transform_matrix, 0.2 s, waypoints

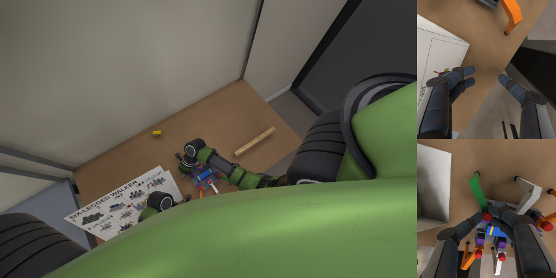R 295 20 93, 0 0 -100, 53 -85 0, 10, tips 0 -14 146, 12 11 147, -12 13 147. L 105 105 116, 0 1 -100, -81 -59 -1, 40, tips 0 29 146, 12 -28 147, -12 -28 147. Base. Camera 85 -17 1006, 36 -12 -92, -32 -95 0
right matrix: 0.850 0.526 0.004 0.295 0.526 -0.850 0.002 0.020 0.005 0.000 -1.000 0.093; gripper: 0.010; thumb: 0.000 -0.014 0.146; index: 0.012 0.011 0.147; middle: -0.012 0.013 0.147
left matrix: 0.590 -0.807 0.004 0.105 -0.807 -0.590 0.007 0.105 -0.003 -0.007 -1.000 0.116; gripper: 0.040; thumb: 0.000 0.029 0.146; index: 0.012 -0.028 0.147; middle: -0.012 -0.028 0.147
base: 0.000 0.000 0.000

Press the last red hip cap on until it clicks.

right matrix: 0.850 0.526 0.004 0.296 0.526 -0.850 0.002 0.021 0.005 0.000 -1.000 0.094; gripper: 0.000; thumb: 0.000 -0.006 0.143; index: 0.012 0.007 0.145; middle: -0.012 0.006 0.145
left matrix: 0.590 -0.807 0.004 0.105 -0.807 -0.590 0.007 0.105 -0.003 -0.008 -1.000 0.116; thumb: 0.000 0.030 0.146
